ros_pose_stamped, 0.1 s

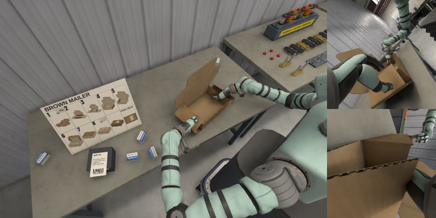R 515 -148 32, 72 2 -69, -3 100 0, 0, tips 14 33 104, 17 43 105, 5 43 106. L 426 168 130, 8 -51 -85, -12 85 -52, 46, tips 13 -10 104, 18 -69 105, 3 -69 105. Base. Camera 206 541 896, 43 -36 -83, -66 -76 -2
right_pose: {position: {x: 0.5151, y: -0.1485, z: 0.0325}, orientation: {x: -0.016, y: 0.920, z: 0.006, w: 0.391}}
right_gripper: {position: 0.0000}
right_thumb: {thumb_x: 0.0139, thumb_y: 0.0331, thumb_z: 0.1040}
right_index: {index_x: 0.0173, index_y: 0.0426, index_z: 0.1053}
right_middle: {middle_x: 0.0046, middle_y: 0.0428, middle_z: 0.1055}
left_pose: {position: {x: 0.4262, y: 0.1685, z: 0.1299}, orientation: {x: -0.067, y: 0.960, z: -0.269, w: 0.025}}
left_gripper: {position: 0.0460}
left_thumb: {thumb_x: 0.0130, thumb_y: -0.0102, thumb_z: 0.1043}
left_index: {index_x: 0.0181, index_y: -0.0685, index_z: 0.1055}
left_middle: {middle_x: 0.0032, middle_y: -0.0690, middle_z: 0.1048}
base: {forward: 0.0000, left: 0.0000, turn_left: 0.000}

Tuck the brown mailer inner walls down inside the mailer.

right_pose: {position: {x: 0.5149, y: -0.1486, z: 0.0291}, orientation: {x: -0.016, y: 0.917, z: 0.007, w: 0.397}}
right_thumb: {thumb_x: 0.0190, thumb_y: 0.0612, thumb_z: 0.0882}
right_index: {index_x: 0.0161, index_y: 0.0243, index_z: 0.0958}
right_middle: {middle_x: 0.0042, middle_y: 0.0339, middle_z: 0.1005}
left_pose: {position: {x: 0.4631, y: 0.1810, z: 0.1051}, orientation: {x: -0.078, y: 0.923, z: -0.376, w: 0.037}}
left_gripper: {position: 0.0467}
left_thumb: {thumb_x: 0.0130, thumb_y: -0.0099, thumb_z: 0.1043}
left_index: {index_x: 0.0181, index_y: -0.0687, index_z: 0.1055}
left_middle: {middle_x: 0.0032, middle_y: -0.0689, middle_z: 0.1048}
base: {forward: 0.0000, left: 0.0001, turn_left: 0.000}
